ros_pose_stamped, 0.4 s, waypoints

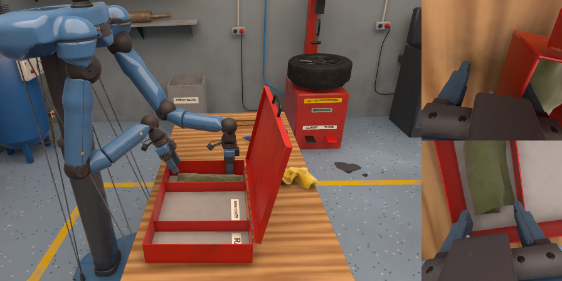R 334 -82 103, 40 0 -91, 0 -100 0, 66. L 566 4 23, 0 -1 -100, 0 -100 1, 66. Base. Camera 547 -1281 834, -4 89 -45, 100 3 -4
right_pose: {position: {x: 0.3338, y: -0.0819, z: 0.1026}, orientation: {x: -0.978, y: 0.001, z: -0.206, w: 0.002}}
right_gripper: {position: 0.0660}
left_pose: {position: {x: 0.5665, y: 0.0039, z: 0.0227}, orientation: {x: 1.000, y: -0.001, z: -0.001, w: 0.003}}
left_gripper: {position: 0.0660}
base: {forward: 0.0000, left: 0.0000, turn_left: 0.000}

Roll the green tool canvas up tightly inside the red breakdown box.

right_pose: {position: {x: 0.3334, y: -0.0817, z: 0.1026}, orientation: {x: -0.978, y: 0.001, z: -0.206, w: 0.002}}
left_pose: {position: {x: 0.5752, y: 0.0037, z: 0.0214}, orientation: {x: 1.000, y: 0.000, z: 0.001, w: 0.002}}
base: {forward: 0.0000, left: 0.0001, turn_left: 0.000}
